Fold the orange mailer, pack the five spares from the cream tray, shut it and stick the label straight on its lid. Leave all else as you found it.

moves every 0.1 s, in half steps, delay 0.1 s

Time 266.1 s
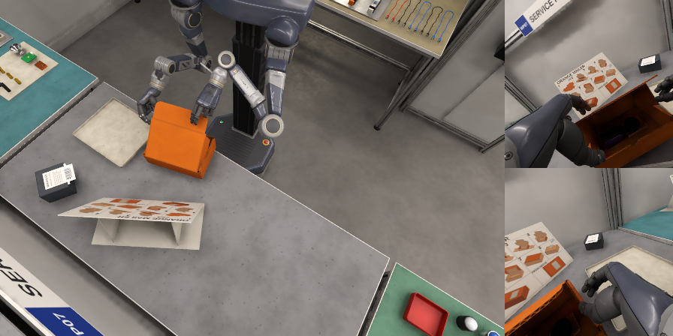C564 R404764427527562426406500466019t515527624i523562626m507561625r490543557l478542552e448781529 L457746422472593475532534589078t515499624i523407625m506407625r490460566l479461559e529742409

R463488457519444485500t500473499i501527499m500525500r500498506l500499503 L505526521501500493500r500500501e492424468
R468488443519442479500t500476500i501528500m500528500r500499505l500500502 L508532521501498493500e486432476
R471490440520442478500t500481500i500522500m500527500r500499505l500500502 L508532521503498494500e484458488
R475490439520442478500t500489499r500500502 L506532520504498493500e484474493
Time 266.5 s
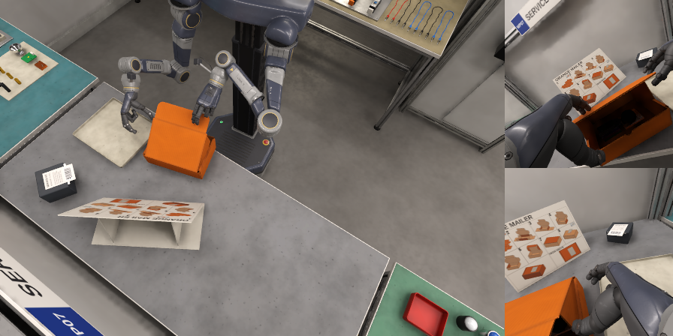C564 R395762417564565459434520428091t515493624i524599626m507598626r490540565l478540557e416774505 L458753426477594475533532589078t515499624i524407625m507406625r490460566l479461559e525727403

R488494434519450479500i500506498r500500501 L506532520e487492499
R500500429518460481500i500503499l501500501 L508534518504500496500e494506503
R518506422518468481500 L509538519506500497500e497516506
R552516403519484482500 L509542517506500497500
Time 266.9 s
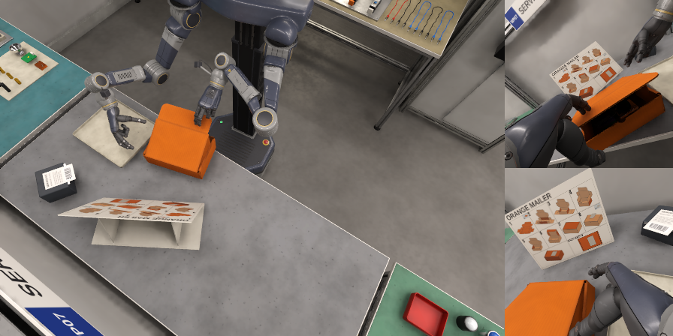C564 R395761403582556493466540415096t515488623i524606624m507606626r490540566l479540558e400758487 L459761430480595478533528590079t515499624i524407625m507405625r490460566l479461559e523728403

R578532398518498484500l500499501 L508546515506500497500m499502501
R577554441 L509548514506500497500
R559564489496504502500e532544521 L508544512504500498500
R536550517482504508500e529556546 L503526508
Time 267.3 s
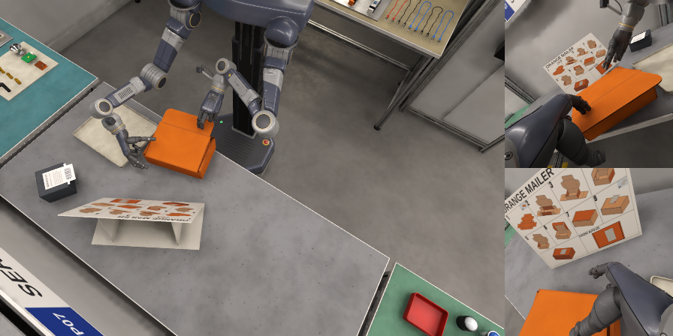C564 R410771390586551498470547417096t515488623i524606624m507606626r490540566l478539559e405757481 L461771433482596481534525591079t515499624i524407625m506406626r490460566l479461559e524733405

R516528523478502509500 Lm500503500
R509514517487502505500
hold
Rr500500501
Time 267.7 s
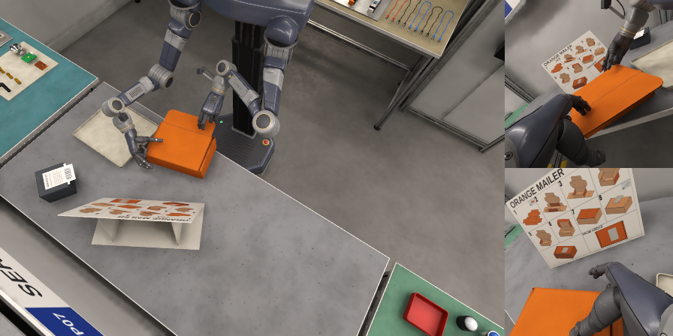C564 R411774392583555491468536412096t515488623i524606624m507606626r490540565l478539559e408763486 L461772433482596481534524591077t515499624i524407625m506408626r490460566l479461559e524733405

Rl501500500 Lm500499500
hold
Rr501501501l501501501
Lm500499500
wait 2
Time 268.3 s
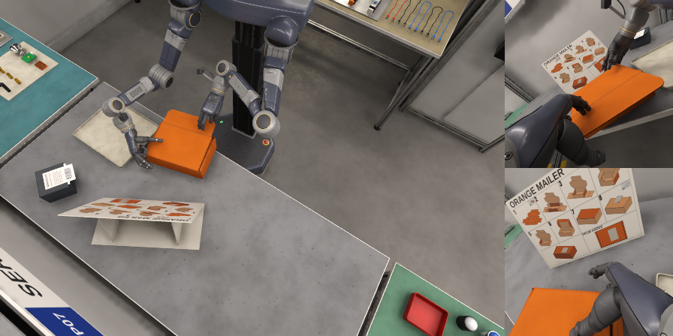C564 R411774392583555491467536413096t515488623i524606624m507606626r490540566l479540560e408763486 L461772433482597481534524591078t515499624i524407625m506407625r490460566l479461559e524733405

R504512504
hold
Rr500501501
hold
hold
hold
Rl500499500
Rr500500502
hold
Rl501500499
hold
Rr500501501
hold
hold
hold
Rr500501502
hold
hold
hold
Rr500502502
Rl500501500
hold
Rr500501501
hold
Rl500499500
hold
Rl500499501
hold
Rr501500501
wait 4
Rl501501500
Lm500499499
Rl501501499
hold
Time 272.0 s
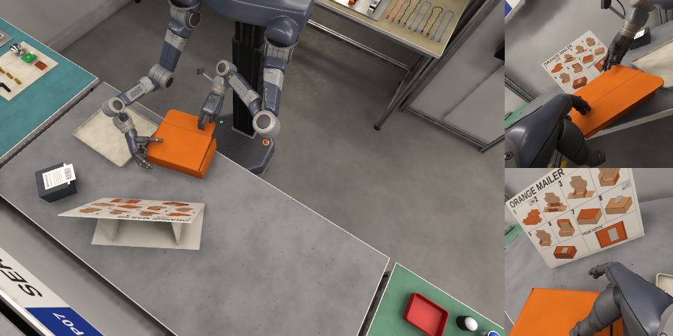C564 R411774392583555491467536412096t515488623i524606624m507606626r490540566l479539560e408763486 L461772433482597481534524591078t515499624i524407625m506407625r490460566l479461559e524733405

hold
Lm500501500
Rr500501501
hold
hold
Rr499500502l500499500 Lm500500501
hold
Rl500499501
Rr500501501
hold
hold
Rr501501501 Lm500501500
hold
Rl501501500
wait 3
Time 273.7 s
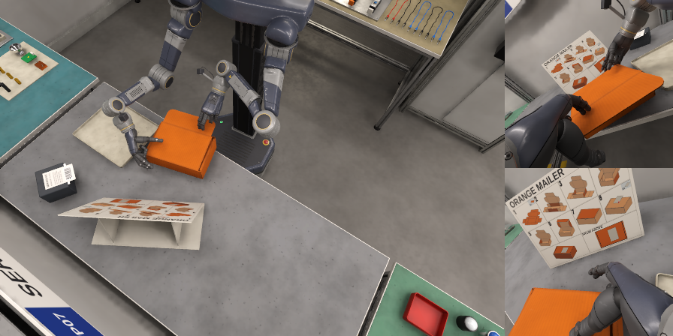C564 R411774392583555491467536413096t515488623i524606624m507606626r490540566l479539559e408763486 L461772433482596481534524591078t515499624i524407625m506407625r490460566l479461559e524733405

hold
hold
hold
Rr500501500
hold
hold
hold
Rr500500501
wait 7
Rl501500499
hold
hold
hold
Rr500500502
Rl501500500
hold
Rl501500501
hold
Rr501501501
hold
hold
hold
hold
Rr500501500
Rl501501500
Rr499501500
hold
Rl501500500
hold
Rl500499500
Rr500500501l499499500
hold
hold
hold
Rr501501502
hold
Rl501500500
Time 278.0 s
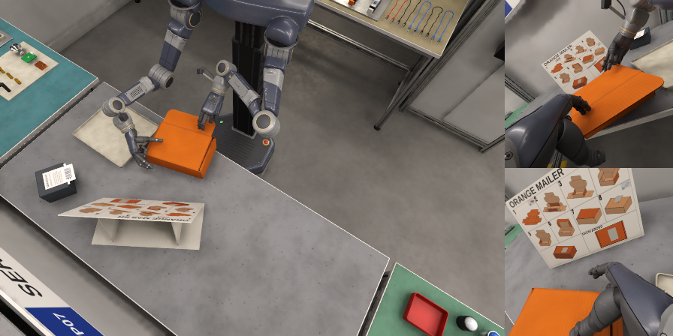C564 R411774392583555491467536413096t515488623i524606624m507606626r490540566l479539560e408763486 L461772433482596481534524591078t515499624i524407625m506407625r490460566l479461559e524733405

hold
hold
hold
hold
Rl501500500
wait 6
Rr500500501
hold
hold
Rr499501501
hold
Rl500501501
Rr500501501
hold
hold
hold
Rr501500501l501500500
hold
hold
hold
Rl501499500
hold
hold
hold
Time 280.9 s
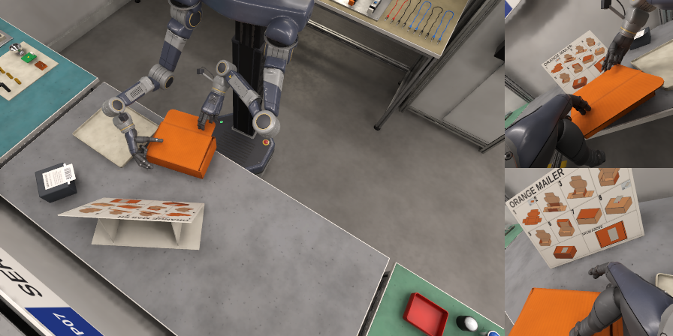C564 R411774392583555491467536413096t515488623i524606624m507606626r491540566l479539560e408763486 L461772433482597481534524591078t515499624i524407625m506406625r490460566l479461559e524733405

Rr500501501
Lm500499500
Rl500500499
Rl500501499
hold
Lm500501500
hold
Rl500500501
hold
hold
Rr501501501
hold
hold
Rr500501501l501499500
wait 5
Rl500501500
hold
hold
Rr500500502l501500500
hold
hold
hold
Rr499500501l501500499
hold
hold
hold
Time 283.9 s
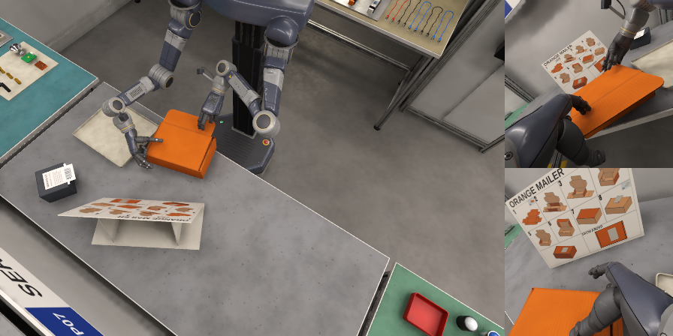C564 R411774392583555491467536413096t515488623i524606624m507606626r489540566l479539559e408763486 L461772433482596481534524591078t515499624i524407625m506407625r490460566l479461559e524733405

Rr500501501l500500501
Rl500500501
hold
Rr501501501
hold
Rl501500499
hold
R499512507
R478514521503496494500
R464516535503494494500
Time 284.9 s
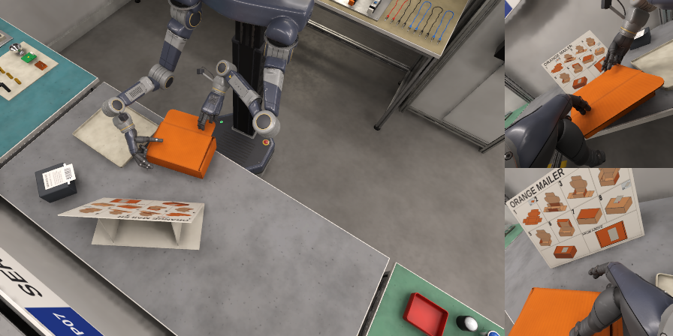C564 R410774393584554493469536412096t515488623i524606624m507606626r490540566l479539559e407763486 L461772433482596481533524591078t515499624i524407625m506407625r490460566l479461559e524733405

R482522546501496496500
R505526548496500499500
R514514532486502501500
R509510519483500503500 L499498507500498500500
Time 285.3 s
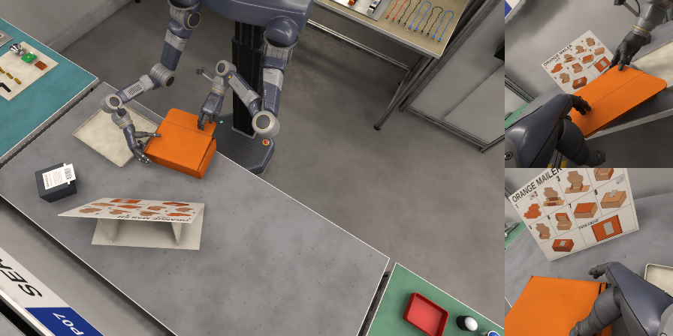C564 R408778402584554491470531410096t515488623i524606624m507606626r490541567l479539559e410768493 L461772433482597481534524591078t515499624i524407625m506407625r490460566l479461559e524733405

R506510511483500506500r500500499 L489494520503496500500e458486504
R505512510483500506500 L476492535501494499500e404426501
R503508508 L455496551500494500500e373410516
Rt497500500r500499500l500500501 L434502562e378442540
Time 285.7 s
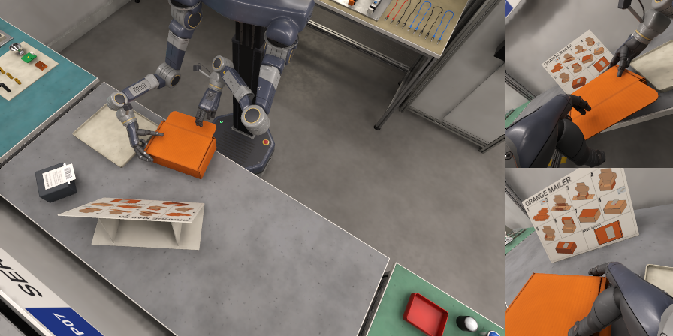C564 R409779403582556486470521407096t518488623i524606624m507606626r490541566l479539559e413771497 L455771440483597481530524592078t515499624i524407625m506407625r490460567l479461559e506722407

Rt495500500 L421504555e397448546
L412500541e413438550
R503502503499500501500t494499499 L408498534501500499500e424430552
Rt493499499 L413504531503500500500e440450550
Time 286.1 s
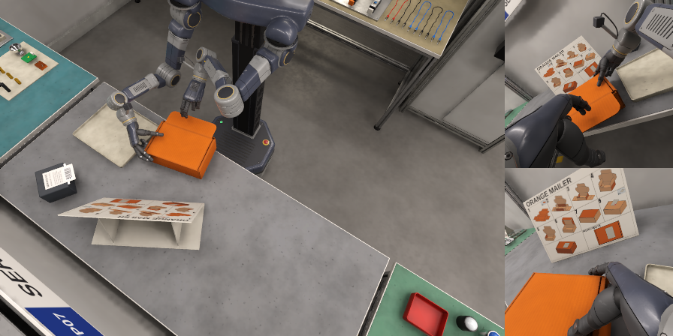C564 R409779403582556485470520407096t518488623i524606624m507606626r490540566l479539560e413771498 L436772450484597481530523593078t515499624i524407625m506407625r490460567l479461559e485709419

L450536524e464502535
Rt492499499 L488570516e485536516
Rt491499499 L504572507503502500500e497540506
R504504498501498501500 L507558507504502498500e500534506
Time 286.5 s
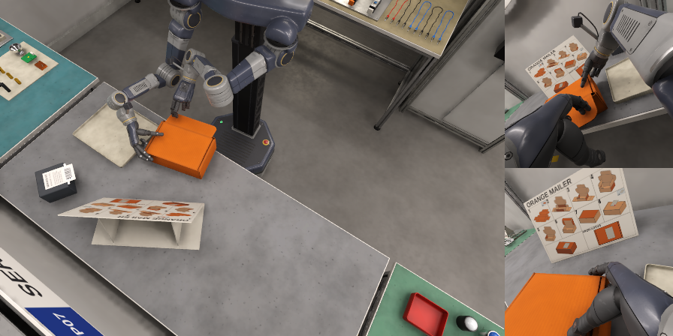C564 R409779403582555485469520407096t519486622i524606624m507606626r490540566l479539560e413771497 L429782454483597481529523593080t515499624i524407625m506403624r490460567l479461559e479712425

R501502493511500497500t489502500 L508552515e499534507
R501498490522500494500 L508544521e495530512
R500494489528500490500t491502500 L508534512e497518506
R501488487529500492500r499501500 L504522498503500500500
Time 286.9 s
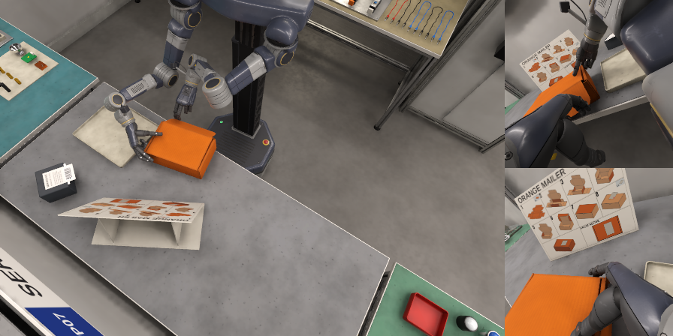C564 R408778402585553493471536411096t509487622i524606624m507606626r490540566l479539560e409767493 L430791458484597483530522593077t515499624i523407625m506409625r490460567l479461559e477718428

R502486486529500492500t503501501 L501512490
R501486487529500492500t507500501 L501506482m500498500
R501488487529498492500 L498496473
R500488489528500490500 L495486468m499497500
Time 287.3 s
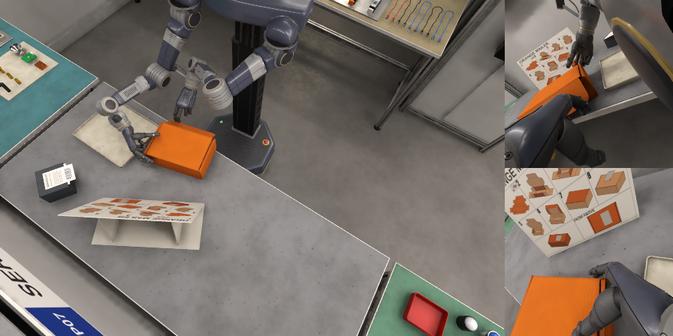C564 R408775399588547505475557422096t513488623i524606624m507608625r490540566l479539560e404759484 L429792455484597483530521593076t515499624i523407625m507410625r490460567l479461559e479718426

R500488489528500490500 L493476463503500500500
R501490490527500492500t501500500 L493466461506500500500m499493501e527466465
R504492496518500495500m498494501 L493452461511500497500m500493501
Rm497491502 L493442463513500495500i501496500m500491501
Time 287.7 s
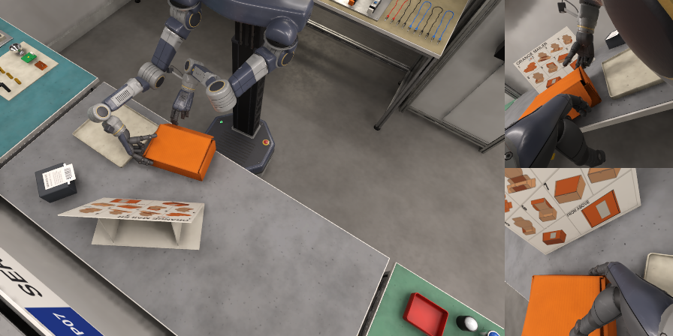C564 R408773397591540512478571433096t515488623i524606624m509614623r490540566l479539560e401751477 L426785448485598489531515594074t515499624i523409625m506411626r490460567l479461559e484712420

Rm496488502 L495444470513500495500i501496500
R504500507m497488502 L496454477514500497500m500493499
Rm497487502 L498464476511500497500i500498500e527480476
Rm498486502e500496500 L498474476508500497500e525480482
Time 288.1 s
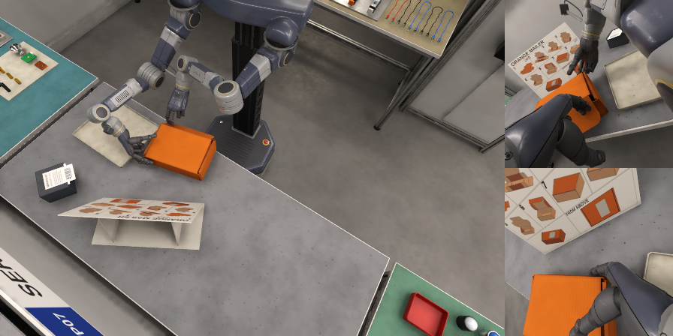C564 R408773397591540512478571433096t515488623i524606624m506611624r490540566l479539560e401751477 L425775443488599498531505595078t515499624i524407626m506407625r490460567l479461559e490706414

Rm498486503 L499486483m501494500
L503494491
Rm499487503r501500500
hold
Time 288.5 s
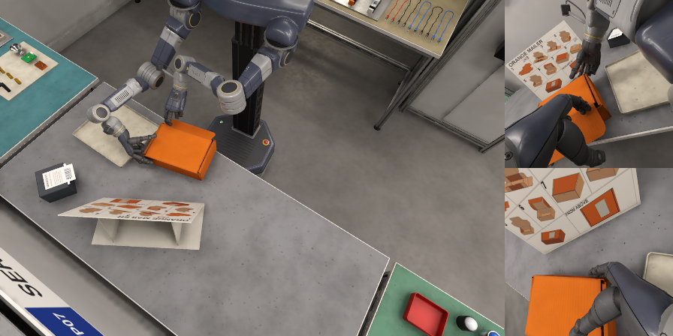C564 R408773397591540512478571433096t515488623i524606624m506607625r490540566l479539560e401751477 L424773441489599500531503595078t515499624i524406626m506407625r490460567l479461559e492704413

Rm499488502
R507498504 L506500500t500504500i500496499m500491499
R506494503503500500500 L514490508493502502500t500512499i499489499m500480498
R504490498506500500500m499489501 L525482523485504505500t500512499m500477498
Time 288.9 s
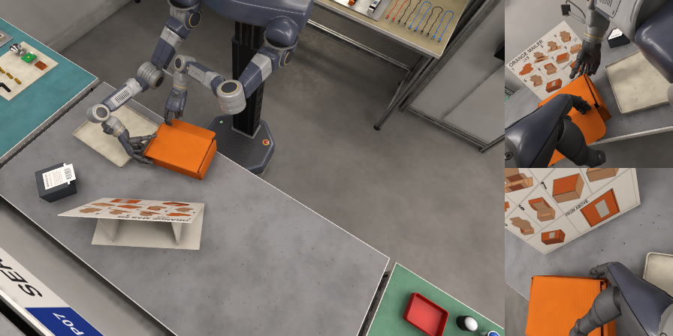C564 R408772397591540512478571434096t515488623i524606624m505603626r491540566l479539560e401750477 L425772442489599498531505595089t515504624i524401625m507400625r490460567l479461559e491704414

R501488496506500500500 L532494554479504508500i500495500m500484499
R501490496m500498500r499500500 L534514584476502508500i500498500m500501501e434516556
R500492500m500501500e498490493 L531542587476500508500m500508502e426536573
Rm501504500e496492496 L524564574478500506500m500508501e435556576
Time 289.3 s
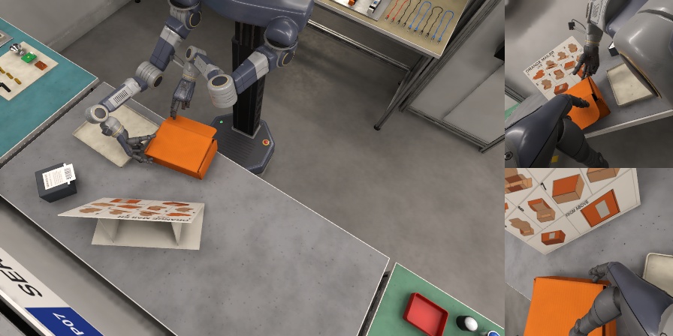C564 R407770396591539514478573435096t515488623i524606624m505597627r490540566l479539560e400748475 L432775456482597482532523592096t515512623i523395625m507389625r490460567l479461559e479707425

Rm501508499 L517582546482500505500e456564565
Rm501508499 L511584521487500505500m500502500e476558546
R504500498 L507554507494500503500e491536524
L503516503499500501500
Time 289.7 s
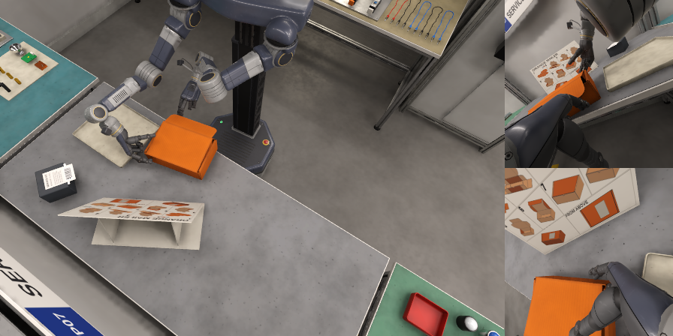C564 R407770396591539514478573435096t515488623i524606624m506606626r490540566l479539560e400748475 L434791462479594472531534589096t515512623i523395625m506393625r490460567l479461559e472719436

L501500501
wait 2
R501498501
L506498500
hold
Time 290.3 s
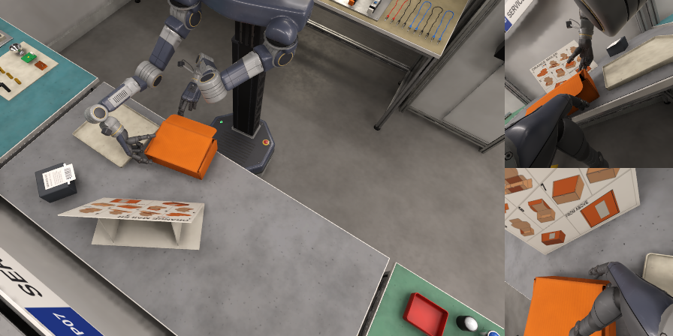C564 R407770396591539513478573435096t515488623i524606624m506606626r490540566l479539560e400747475 L433791462479594472531534589096t515512623i523395625m506394625r490460567l479461559e472719436

hold
hold
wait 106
L503496500501500499500
L504480498511502497500
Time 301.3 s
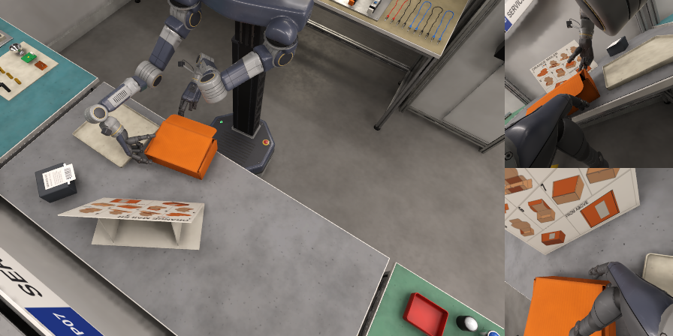C564 R407770396591539513478573435096t515488623i524606624m506606626r490540566l479539560e400747475 L434791462479594472531534589096t515512623i523395625m506394625r490460567l479461559e472719436

L507466496520504494500
L502472483517504494500
L495484473511502497500
L492486471e520478472
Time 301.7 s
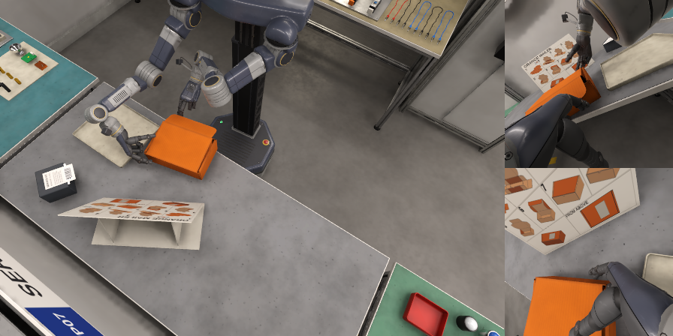C564 R407770396591539513478573435096t515488623i524606624m506606626r490540566l479539560e400747475 L434786459483597484534521592096t515512623i523395625m506394625r490460567l479461559e478714426

L490482472501500499500e515476481
L490480472501500499500e519478477
L490476472504500498500e522480477
L493470472507500498500e525474474
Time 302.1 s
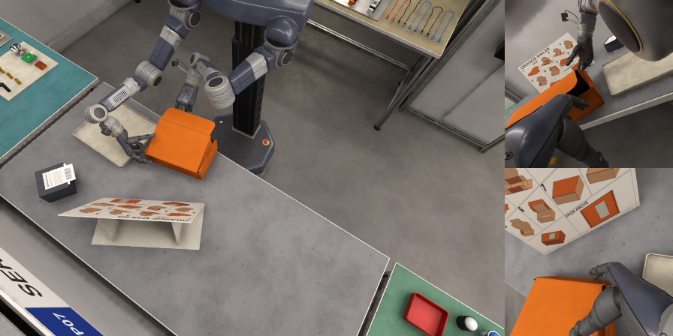C564 R407771396591539513478573435096t515488623i524606624m506606626r490540566l479539560e400747475 L431782453484598485534519592096t515512623i523395625m507394625r490460567l479461559e481710423

L493466472507500498500
L492470473511500497500
L493472475515500495500
L495478476517500494500
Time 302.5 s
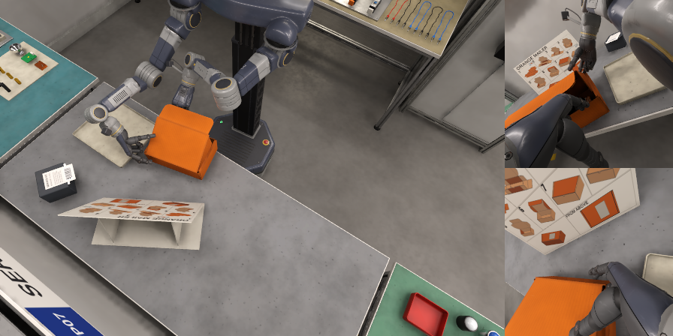C564 R407770396591539513478573435096t515488623i524606624m506606626r490540566l479539560e400748475 L429775447487599495535510593096t515512623i523395625m507394625r490460567l479461559e489704415

L495484479517500494500
L497490486
hold
hold
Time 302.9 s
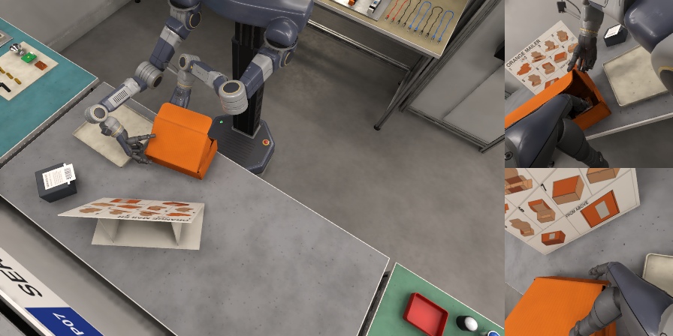C564 R407770396591539513478573435096t515488623i524606624m506606626r490540566l479539560e400748475 L428773444490599502535502594096t515512623i523395625m507394625r490460567l479461559e493703412

hold
hold
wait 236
L509510519492500503500
L518520539483500506500e463506525
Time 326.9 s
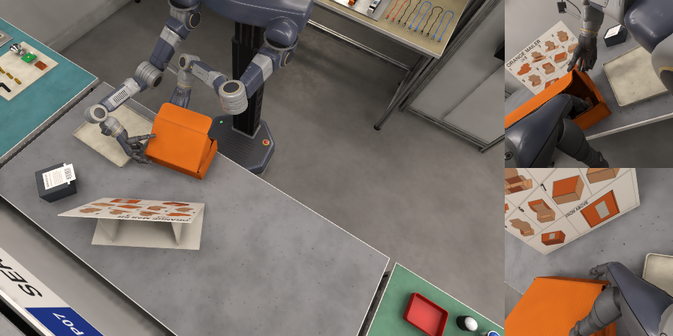C564 R407770396591539513478573435096t515488623i524606624m506606626r490540566l479539560e400748475 L429774445489599500535504594096t515512623i523395625m507394625r490460567l479461559e492704413

L522528553482502508500e452516537
R503500506499500501500 L523534557486502506500e455528540
R503504514487504505500 L525536559496500502500e463536537
R504504523475508509500 L522528556506498497500e475532526
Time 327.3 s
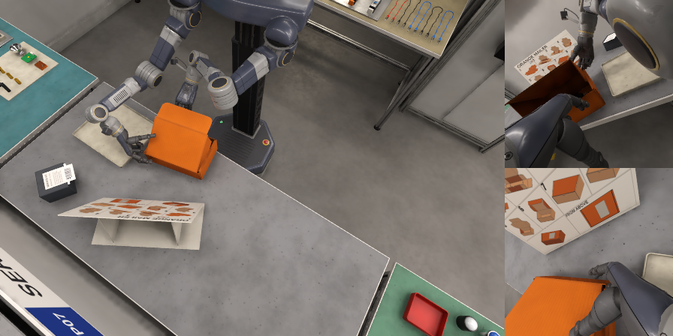C564 R407771396591540513477572434096t515488623i524606624m506606626r490540566l479539560e400748475 L433780455485598490535515592096t515512623i523395625m507394625r490460567l479461559e484707420

R508508524471506511500 L519520547518500492500e496522507
R509508519468502511500 L514508535525500491500e512512490
R510510515466500513500 L509502517517500494500
R508514515466500513500t498500500
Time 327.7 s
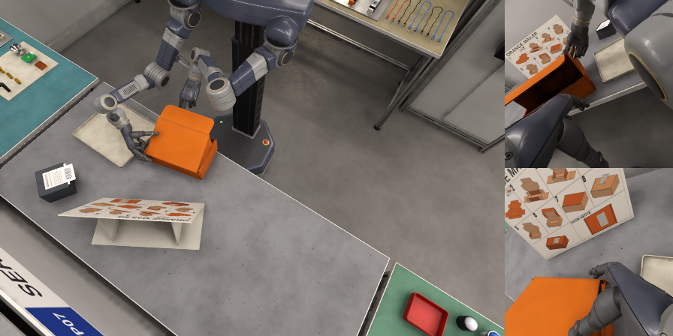C564 R408773400586550497468550419096t517488623i524606624m506606626r490540566l479539560e406763488 L436784465491600503535500594096t515512623i523395625m507394625r490460567l479461559e482712422

R506512514468500511500t497500500
R506510514472500510500
hold
R503502503496500502500t496499499
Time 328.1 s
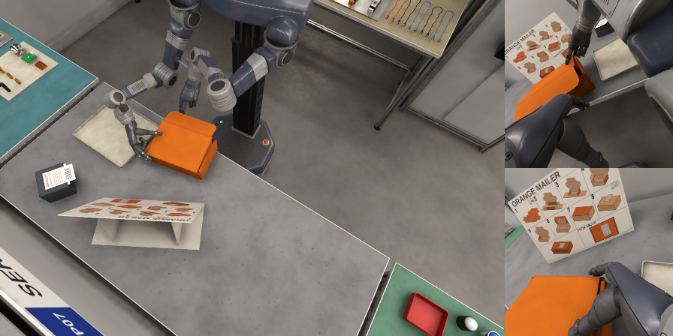C564 R409776402583555487465532412096t517489623i524606624m506606626r490540566l479539560e411769495 L436784465491600504535500594096t515512623i523395625m507394625r490460567l479461559e482712422

R503500500t496499499
Rt496499499
R503500503499498501500t495499500 L503494500
R504504504490498505500 L499474499497500503500
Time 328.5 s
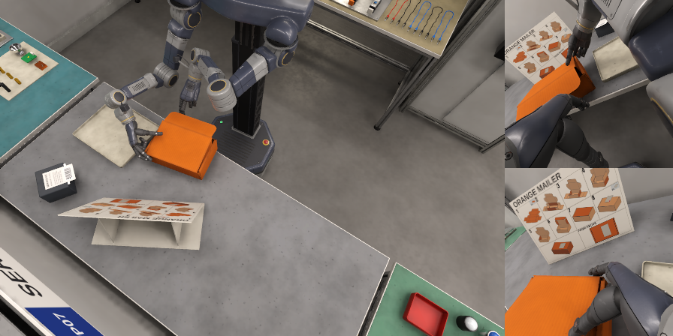C564 R409776402583555487466531411096t516488623i524606624m506606626r490540566l479539560e411769495 L436784464491600504535500594096t515512623i523395625m507394625r490460567l479461559e482712422

R504506504485498505500 L494454492494500503500
R503506506486500503500 L489460474
R503504506490500505500 L487480458e525480476
R503502503494500503500 L490510466499500501500e515492487
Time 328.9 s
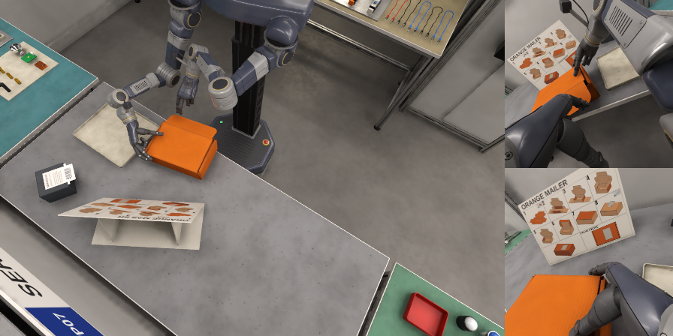C564 R409777403581556483465522409096t515488623i524606624m506606626r490540566l479539560e413771498 L434776459490599501535503594096t515512623i523395625m507394625r490460567l479461559e485708419

L495534482496500502500
R501498501503500500500t496500500 L500544489496500502500
R500496500504500498500 L498548490494500503500
R500496497507500498500 L498560493490500505500e489528512
